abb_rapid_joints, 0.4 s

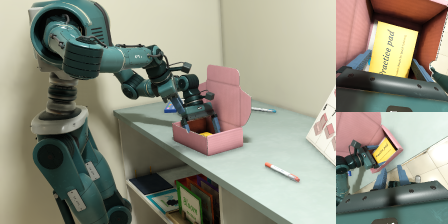R joints 70 71 -88 136 62 -51 70, 380 -169 982, 37 41 -83, 9 -91 -41, 30. L joints 27 9 -45 88 31 -78 -15, 461 -12 819, 21 -35 -91, -87 -50 -1, 108. Torso joints 463. Base. Camera 377 -1607 1338, -2 97 -25, 100 0 -8
T_ROB_R: MoveAbsJ [70.2,71.2,-88.1,135.5,61.6,-51.1,69.6], vmax, fine, tool0;
T_ROB_R: g_MoveTo 29.9;
T_ROB_L: MoveAbsJ [26.9,9.4,-45.3,88.4,31.3,-77.7,-14.9], vmax, fine, tool0;
T_ROB_L: g_MoveTo 108.3;
Set_torso [463.3];
Set_base [0.0,0.0,0.0];

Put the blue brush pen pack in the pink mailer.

T_ROB_L: MoveAbsJ [28.0,9.6,-44.8,91.5,32.0,-81.2,-13.5], vmax, fine, tool0;
T_ROB_L: g_MoveTo 76.3;
Set_base [0.1,-0.2,0.0];
